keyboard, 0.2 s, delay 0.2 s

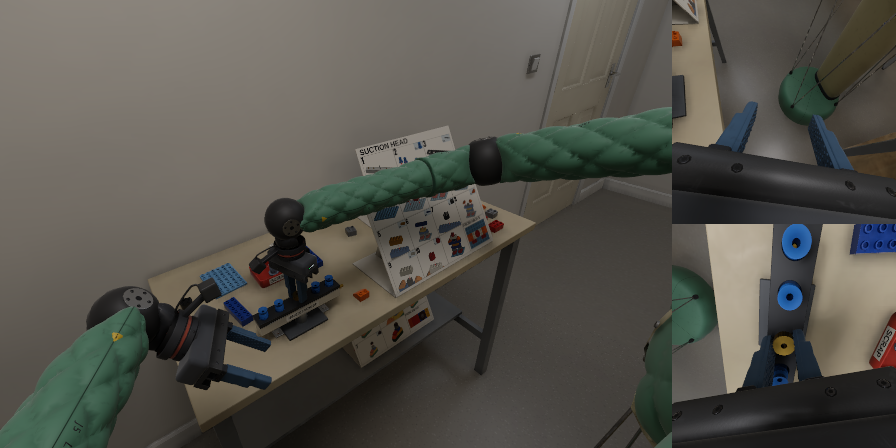R -126 570 629, 0 100 0, -81 0 59, 22. L -147 471 365, 76 64 13, 17 0 -99, 60. Base. Camera 660, -3 52 86, 100 6 0

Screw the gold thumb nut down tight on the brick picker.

R> f1 e24 x22
